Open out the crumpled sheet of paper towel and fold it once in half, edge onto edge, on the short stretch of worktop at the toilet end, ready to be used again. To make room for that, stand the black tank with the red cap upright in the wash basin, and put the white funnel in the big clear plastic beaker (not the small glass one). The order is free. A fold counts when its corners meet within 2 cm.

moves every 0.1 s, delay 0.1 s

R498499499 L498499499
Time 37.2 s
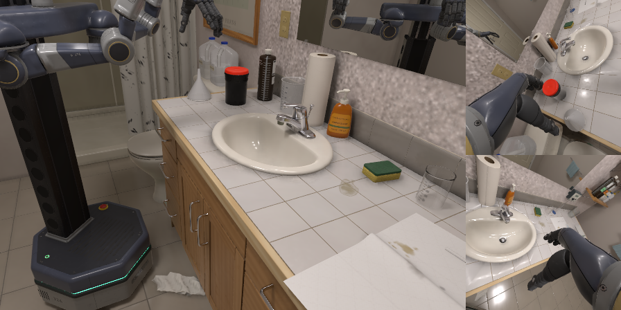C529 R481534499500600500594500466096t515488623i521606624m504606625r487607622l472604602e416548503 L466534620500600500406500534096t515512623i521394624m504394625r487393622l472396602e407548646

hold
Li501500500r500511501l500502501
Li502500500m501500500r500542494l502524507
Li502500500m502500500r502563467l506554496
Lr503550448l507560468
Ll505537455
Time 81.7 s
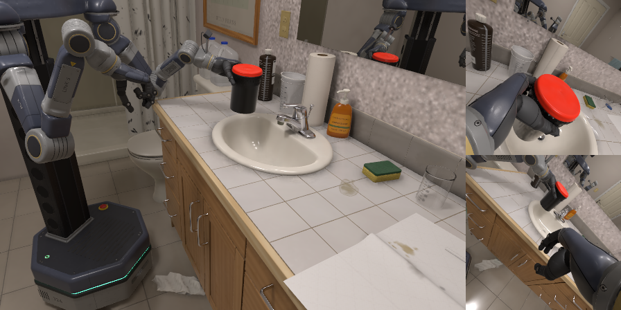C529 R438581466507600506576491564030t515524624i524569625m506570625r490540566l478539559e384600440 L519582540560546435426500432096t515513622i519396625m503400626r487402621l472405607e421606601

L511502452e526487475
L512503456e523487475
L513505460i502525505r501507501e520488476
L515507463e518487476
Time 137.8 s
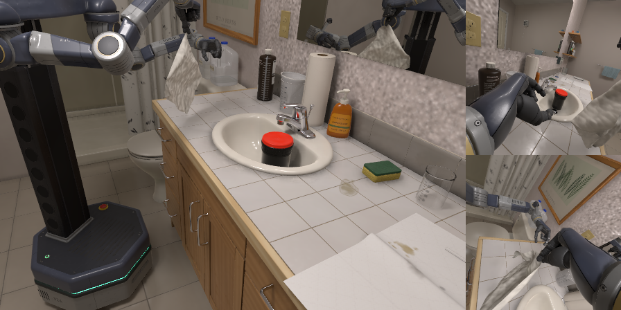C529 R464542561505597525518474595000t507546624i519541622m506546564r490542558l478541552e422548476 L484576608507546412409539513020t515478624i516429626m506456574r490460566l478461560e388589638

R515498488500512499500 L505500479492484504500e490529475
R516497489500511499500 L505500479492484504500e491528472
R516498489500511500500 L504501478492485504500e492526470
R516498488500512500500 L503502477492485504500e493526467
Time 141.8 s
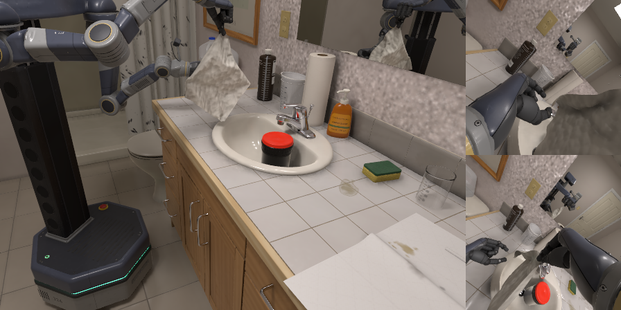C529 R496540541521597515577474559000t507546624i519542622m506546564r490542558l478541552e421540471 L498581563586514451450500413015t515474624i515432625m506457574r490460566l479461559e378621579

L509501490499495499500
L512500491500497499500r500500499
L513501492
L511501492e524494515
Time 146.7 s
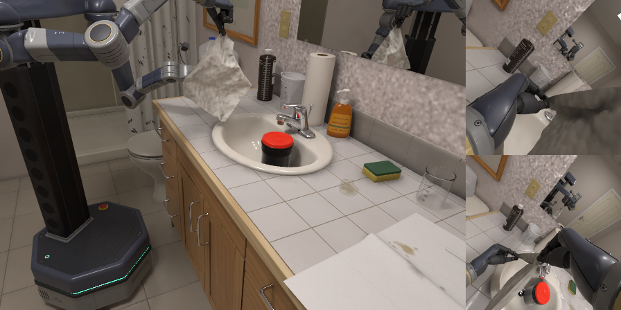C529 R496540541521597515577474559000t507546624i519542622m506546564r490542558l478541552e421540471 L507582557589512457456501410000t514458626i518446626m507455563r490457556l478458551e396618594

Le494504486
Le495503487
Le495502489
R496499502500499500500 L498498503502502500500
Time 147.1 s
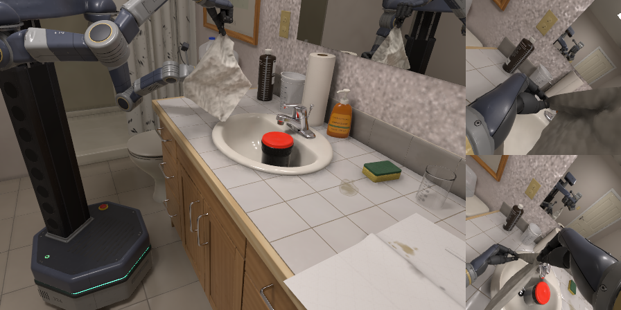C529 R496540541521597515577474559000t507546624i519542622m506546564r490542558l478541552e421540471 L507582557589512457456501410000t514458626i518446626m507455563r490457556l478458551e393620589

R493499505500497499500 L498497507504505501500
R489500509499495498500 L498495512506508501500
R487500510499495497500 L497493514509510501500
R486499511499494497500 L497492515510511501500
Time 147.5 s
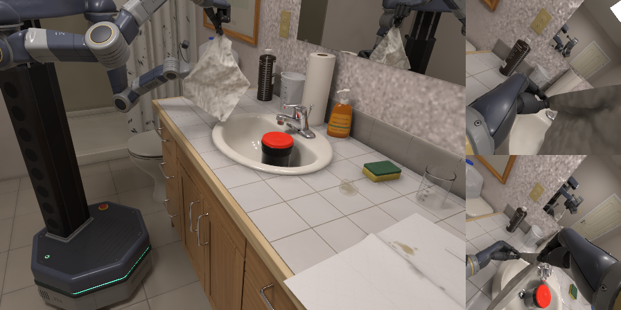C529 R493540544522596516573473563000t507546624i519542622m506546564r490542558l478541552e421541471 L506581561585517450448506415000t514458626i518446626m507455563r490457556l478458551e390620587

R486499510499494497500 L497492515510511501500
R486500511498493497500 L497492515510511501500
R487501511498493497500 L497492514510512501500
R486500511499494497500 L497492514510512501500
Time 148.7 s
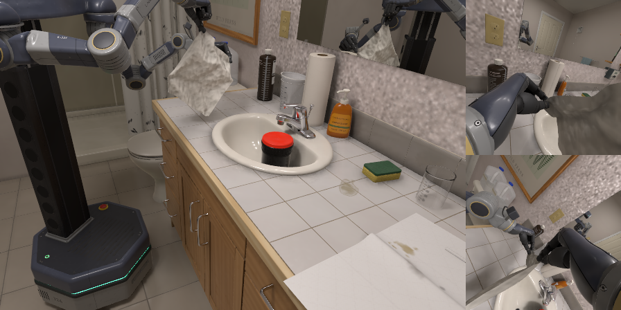C529 R477541559530594517548470582000t507546624i519542622m506546564r490542558l478541552e421545472 L502573580550551430413531461000t513458626i518447626m507455563r490457556l478458551e393605622

R486501510499493497500 L496491512510512501500
R486501510499494497500 L496491512510512501500
R486501510499494497500 L495491511509511501500
R486502510499494497500 L495491511509511501500
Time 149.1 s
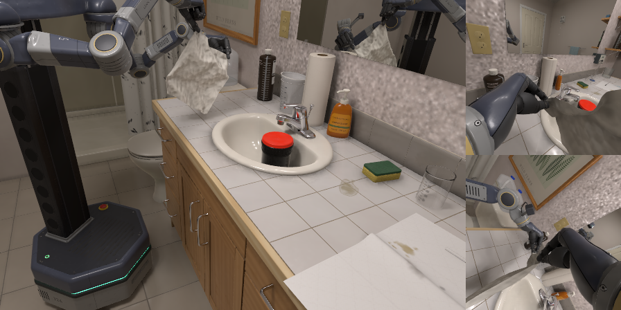C529 R471542564533593519538469587000t507546624i519542622m506546564r490542558l478541552e422547473 L500570585536562431408534482000t513458626i518447626m507455563r490457556l478458551e395594633

R486502510499493497500 L495491511510512501500
R486502511499493498500 L495491510510512501500
R486502511499494497500 L495492510510511502500e509477512
R485503510498494497500 L494492510510511502500e509476511
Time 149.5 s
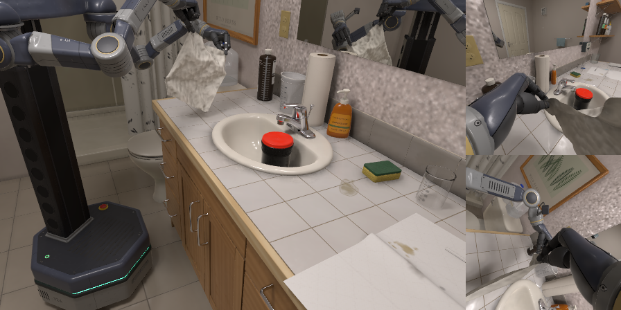C529 R466543569535592521528469591000t507546624i519542622m506546564r490542558l478541552e422549475 L498567590523573435406533504000t513458626i518447626m507455563r490457556l478458551e398585638

R485503510498493497500 L493492510510511501500
R486503510499493497500 L493492510510511501500
R486503510499494497500 L494492510510511501500
R486504510499494497500 L494492509510511501500
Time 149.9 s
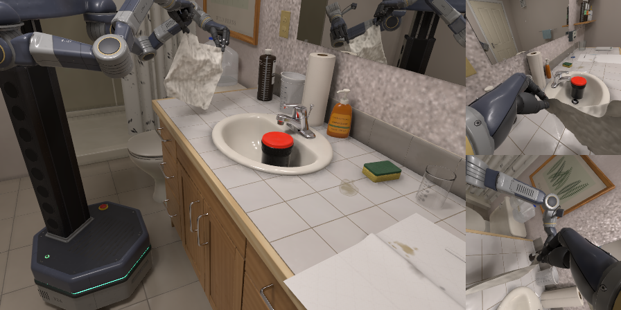C529 R460545574537590522517470594000t507546624i519542622m506546564r490542558l478541552e422550476 L495565596511583445407528524000t514458626i518447626m507455563r490457556l478458551e402576642

R486504510499494497500e500501504 L493493509510512501500
R486503511499493498500e500499504 L493492509510512502500
R486503511499493498500 L493492509510511502500
R486504510499494497500 L492493508510511501500
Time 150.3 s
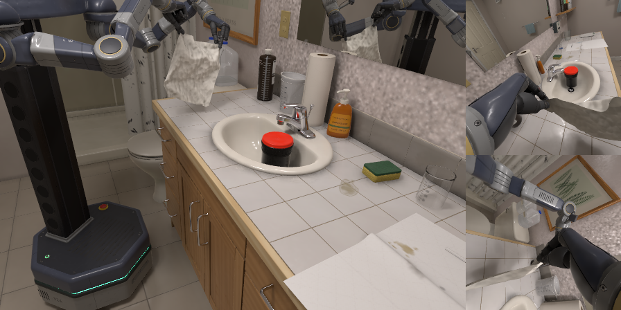C529 R454546579538589524507471596000t507546624i519542622m506546564r490542558l478541552e422550478 L492562600499590457413521544000t514458626i518447626m507455563r490457556l478458551e407567644

R486504510499494497500 L492493509510511501500
R486505510499494497500 L492493508510511501500
R486505510499494497500 L491494508510511501500e505476502
R486506510498493497500 L490494508510511502500e503475502
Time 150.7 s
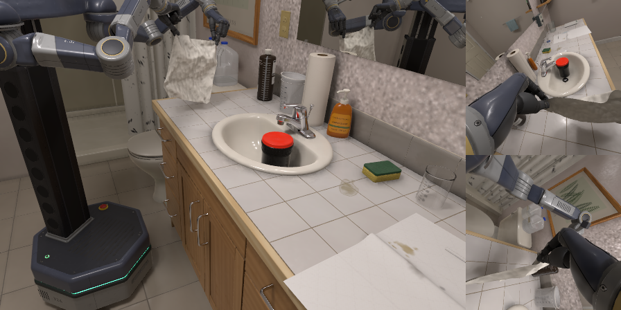C529 R449549584540588526497473596000t507546624i519542622m506546564r490542558l478541552e421552481 L488559605492596472422511561000t514458626i518447626m507455563r490457556l478458551e411559645

R486506510498493497500 L490494508510511502500e504479500
R486506510499494497500 L490495507510511501500
R486506510499494497500 L490495507510512501500
R486506510499494497500 L490495507510512501500
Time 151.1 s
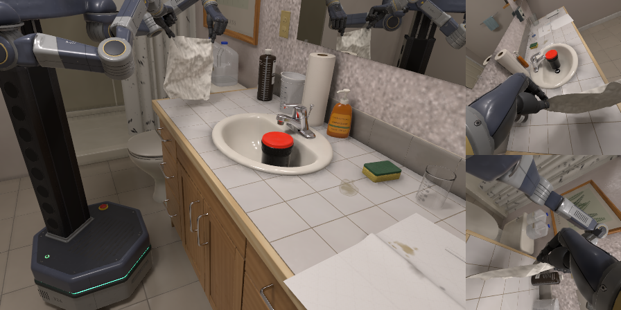C529 R443552589541587528486476596000t507546624i519542622m506546564r490542558l478541552e421553484 L484558609486598489433499574000t514458626i518447626m507455563r490457556l478458551e412549645

R486506511499493497500 L490495507510511501500e504482498
R486506511499493497500 L490495507510511502500e499477499
R487506509499494497500 L490495507510510502500e498475499
R489505507499495498500 L491495505508508501500e495480500
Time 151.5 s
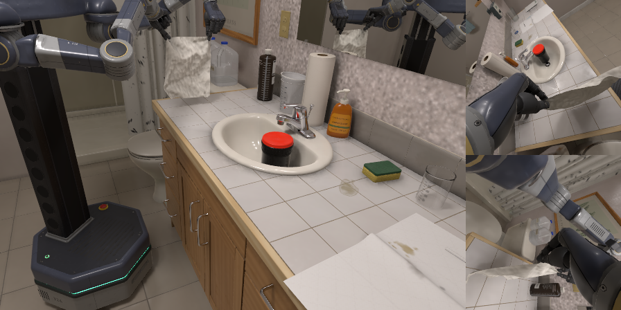C529 R438554593542585531475478594000t507546624i519542622m506546564r490542558l478541552e421554487 L480556613483598506447485584000t514458626i518447626m507455563r490457556l478458551e413541644

R491503505499497499500 L493497503505506500500e496486500
R495501503500498499500 L496498502503504500500
hold
R499499499500500500500
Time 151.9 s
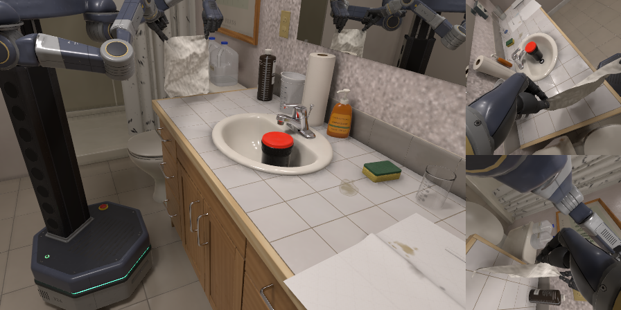C529 R435556596542585532470479593000t507546624i519542622m506546564r490542558l478541552e420555489 L478555615483597515454479586000t514458626i518447626m507455563r490457556l478458551e411534644

hold
hold
hold
hold
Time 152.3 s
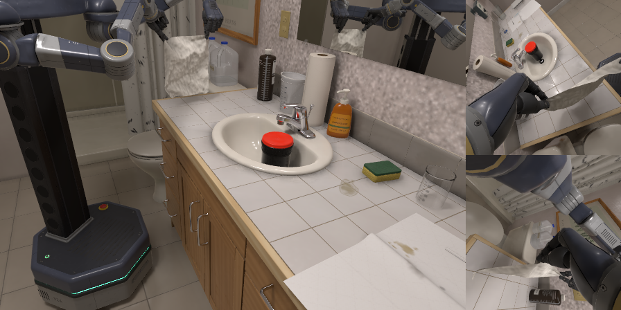C529 R435556596542585532471479593000t507546624i519542622m506546564r490542558l478541552e420555489 L478555615483597515454479586000t514458626i518447626m507455563r490457556l478458551e412534644

hold
hold
hold
R504506499501500501500 L503508499501500500500
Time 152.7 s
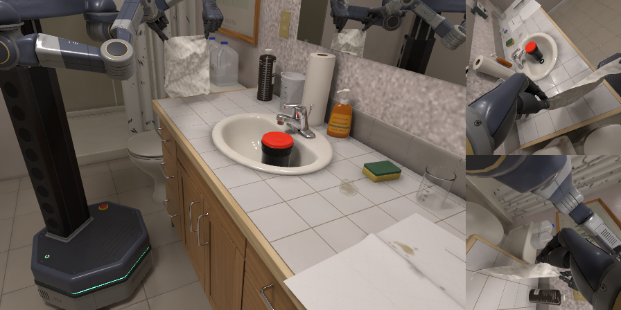C529 R435556596542585532471479593000t507546624i519542622m506546564r490542558l478541552e420555489 L478555615483597515454479586000t514458626i518447626m507455563r490457556l478458551e412534644

R509513498 L509516498502500501500
R513517497502500502500 L512520497502500501500
R514518496503500503500 L513521495503500501500
R513517491504499503500 L513520491504500502500e513503493
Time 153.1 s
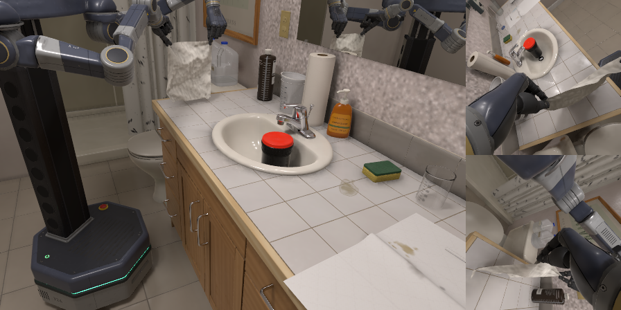C529 R440562595540585534471477593000t507546624i519542622m506546564r490542558l478541552e420559487 L483562615481597517454476586000t514458626i518447626m507455563r490457556l478458551e414537643

R511514486504499502500 L512516486504500502500e516500491
R511512480504500501500 L511512480504500501500e517499490
R509510477505500501500 L510511477504500501500
R509510476504500501500e495515479 L509510476504500501500
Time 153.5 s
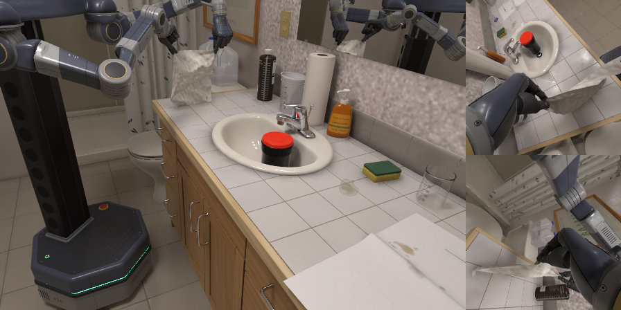C529 R446568589537584539472470591000t507546624i519542622m506546564r490542558l478541552e419567481 L489569608478595523455469584000t514458626i518447626m507455563r490457556l478458551e421538640

R509511477503500501500 L508509476504500502500
R508512478503500501500 L508509478503500501500
R508512479503500501500 L508509479502500500500
R507511482 L507508481502500501500
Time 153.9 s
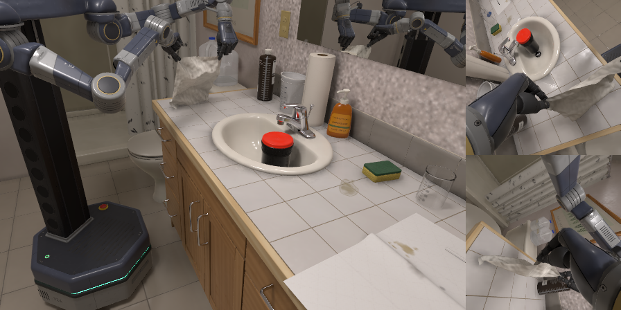C529 R450573579536582544472464589000t507546624i519542622m506546564r490542558l478541552e416575472 L493574599476593528456464582000t514458626i518447626m507455563r490457556l478458551e428538635

R505509485501500500500 L505506485
R502505491 L502503492
hold
hold
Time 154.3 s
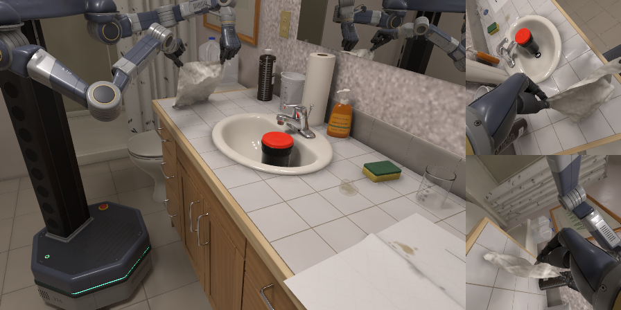C529 R453577574535582545472463589000t507546624i519542622m506546564r490542558l478541552e413580468 L496576594475592529456462582000t514458626i518447626m507455563r490457556l478458551e432539632

hold
hold
R499499499
hold
R502498495502500501500 L502498495502500500500
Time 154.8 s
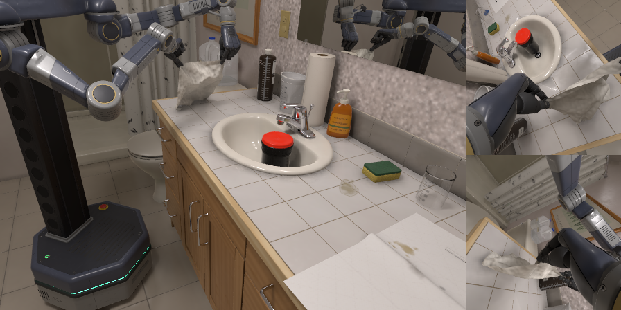C529 R453577574535582545472463589000t507546624i519542622m506546564r490542558l478541552e413579468 L496576594475592529456463582000t514458626i518447626m507455563r490457556l478458551e432539632

R507495488504500501500 L507497488504500502500
R512494482506500502500 L512497481506500503500
R514496479507500502500 L514498478507500503500e521488472
R514499478507500502500 L514500478506500503500
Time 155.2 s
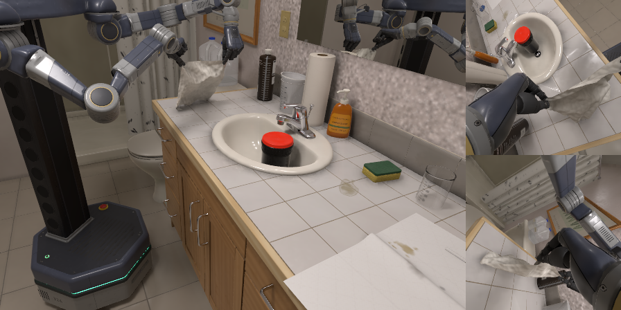C529 R456575570534580549473458587000t507546624i519542622m506546564r490542558l478541552e412581466 L499576590473590534457457580000t514458626i518447626m507455563r490457556l478458551e438537626

R513502478506500501500 L513502478505500502500
R511505480505500501500 L511504480505500502500
R509506483504500501500 L509504483504500501500
R506505488 L506503488502500501500
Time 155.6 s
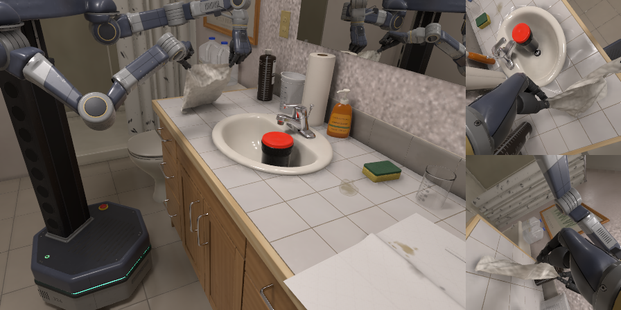C529 R462576561532576557474449582000t507546624i519542622m506546564r490542558l478541552e409586463 L506577581468586541459449576000t514458626i518447626m507455563r490457556l478458551e446534614

R502501495 L502501494501500500500
hold
hold
L498499500
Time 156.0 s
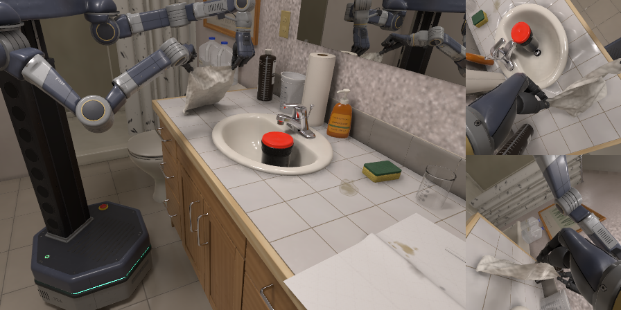C529 R465577558531575558475448581000t507546624i519542622m506546564r490542558l478541552e408587462 L508578578468584543460447575000t514458626i518447626m507455563r490457556l478458551e448534609

hold
L498498500
R497494501497500499500e506490498 L497493502497500499500
R496488504494500498500 L495487504494500497500
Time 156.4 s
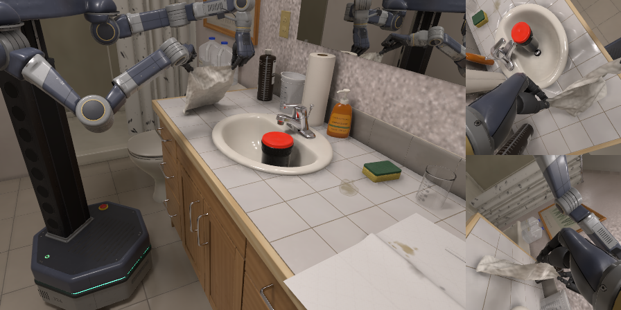C529 R464577558531576558475448582000t507546624i519542622m506546564r490542558l478541552e408587462 L508577578468585542460447575000t514458626i518447626m507455563r490457556l478458551e448534610

R495483506491500497500 L494481507492500495500
R493481508490500497500 L493479508490500495500
R492481510489500497500 L492479510490500495500
R492482512489500497500 L491481512490500495500
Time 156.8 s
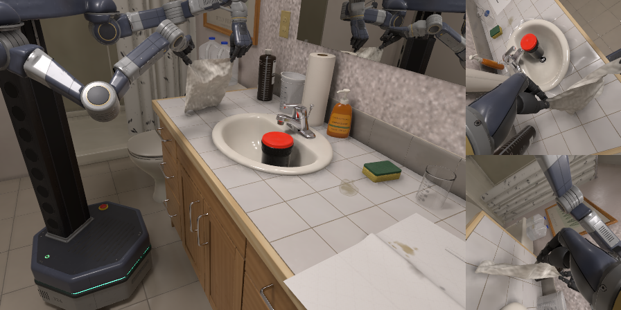C529 R463570561535581547473461588000t507546624i519542622m506546564r490542558l478541552e413578462 L506570581474592531456461581000t514458626i518447626m507455563r490457556l478458551e444534617

R491484515489500497500 L490483514490500495500
R490486516489500497500 L489486516489500495500
R489488517489500496500 L489487518490500495500
R488488517490500496500 L489488518491500495500
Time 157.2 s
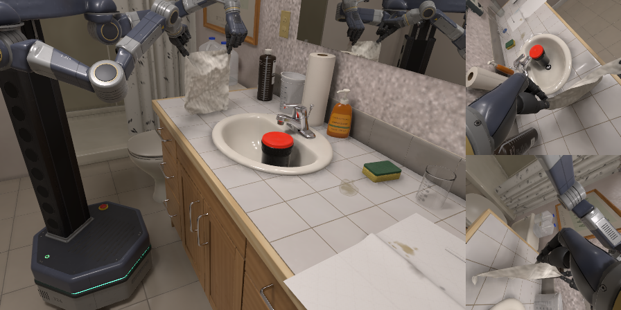C529 R459564567539586532471478593000t507546624i519542622m506546564r490542558l478541552e419565468 L502563587482597516454478586000t514458626i518447626m507455563r490457556l478458551e436536627

R490491514492500498500 L490490514492500496500
R493494510494500499500e503483511 L492493510494500498500
R496497505 L496496505497500499500
L498498500
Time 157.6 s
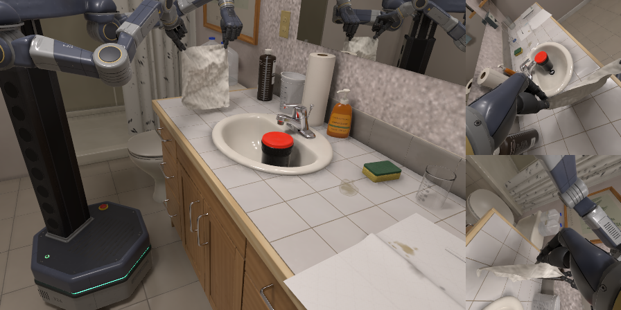C529 R456561573542588522471490595000t507546624i519542622m506546564r490542558l478541552e421555475 L499560593488599505453489588000t514458626i518447626m507455563r490457556l478458551e430539634

hold
R498499499
hold
R498499500500500499500
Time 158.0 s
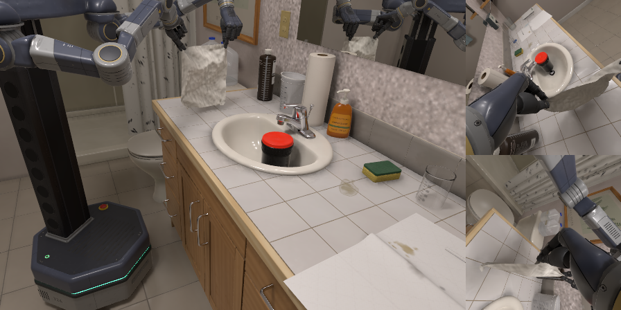C529 R456561573542588523471490595000t507546624i519542622m506546564r490542558l478541552e421555475 L499560592488599505453490588000t514458626i518447626m507455563r490457556l478458551e430539634

hold
hold
hold
hold
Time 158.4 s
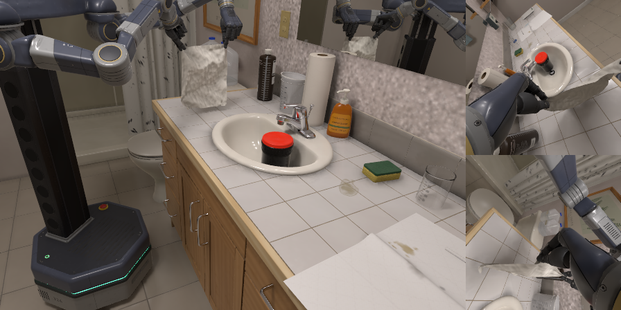C529 R456561573542588522471490595000t507546624i519542622m506546564r490542558l478541552e421555475 L499560592488599505453490588000t514458626i518447626m507455563r490457556l478458551e430539634

hold
hold
R496504506496500499500 L496504506497500498500
R493510512493500498500 L493510513493500496500
R490514518491500497500 L490514519491500496500
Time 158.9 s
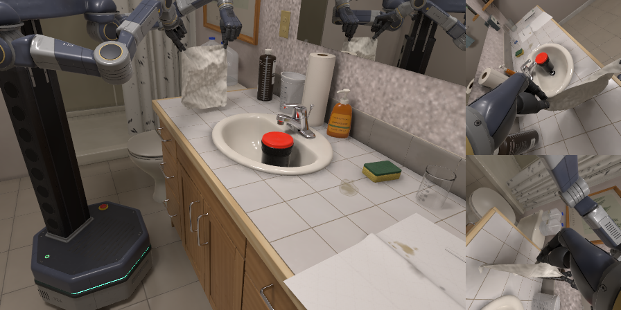C529 R455562574543588519470494595000t507546624i519542622m506546564r490542558l478541552e421554476 L498561594490599502453493588000t514458626i518447626m507455563r490457556l478458551e428540635

R489516521490500497500 L489515521491500495500
R489516522490500497500 L489517522492500495500e479523513
R489517522492500497500 L489517523493500496500
R489518522494500498500 L489517522494500497500
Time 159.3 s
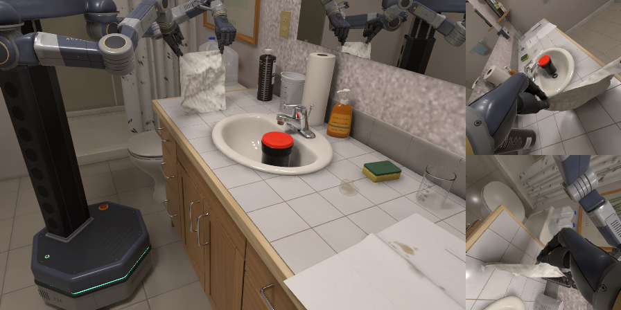C529 R451569584547588506470509595000t507546624i519542622m506546564r490542558l478541552e421551486 L494569603497599489453508588000t514458626i518447626m507455563r490457556l478458551e419551641

R489518522496500499500 L489518522495500498500
R490519522498500499500 L489519522
R490520521e496503517 L490520521
R490521519501500500500 L491521520501501501500
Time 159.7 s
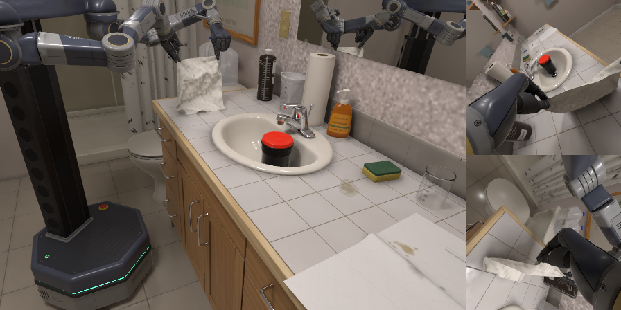C529 R447578593549587501471515595000t507546624i519542622m506546564r490542558l478541552e419551496 L490577613500599483453515587000t514458626i518447626m507455563r490457556l478458551e411560644

R490522518503499500500 L491521519503501501500
R491523517504499501500 L491521518504500501500e491503503
R491521517504500501500 L491521517504500502500
R492518515504500501500 L492518515503500502500
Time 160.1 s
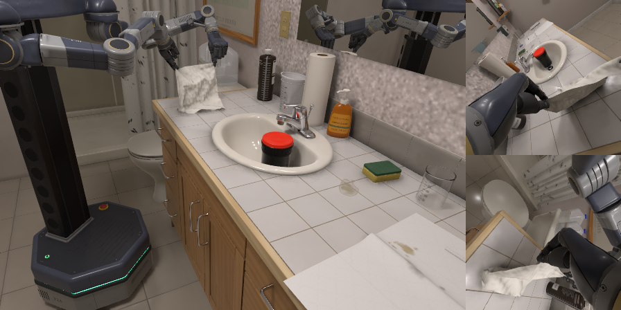C529 R443588602548588505470511595000t507546624i519542622m506546564r490542558l478541552e417555501 L486587622498599487453510588000t514458626i518447626m507455563r490457556l478458551e407563645

R494514511 L494514511503500501500
R496508506502500500500 L496507506
L498501501
hold
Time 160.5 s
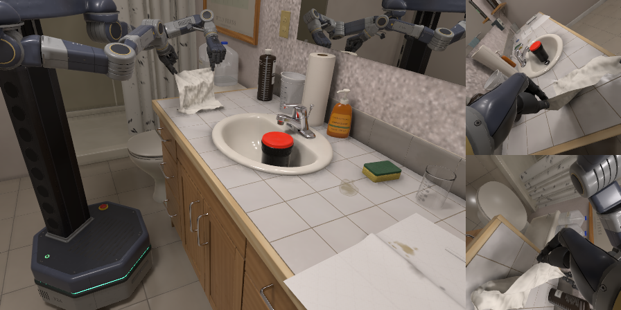C529 R441594606547588508470507595000t507546624i519542622m506546564r490542558l478541552e416560503 L484592626496599490453507588000t514458626i518447626m507455563r490457556l478458551e405565645

hold
hold
hold
R495507506499500499500 L495507506499500500500
R491516513498500497500 L492515513498500499500
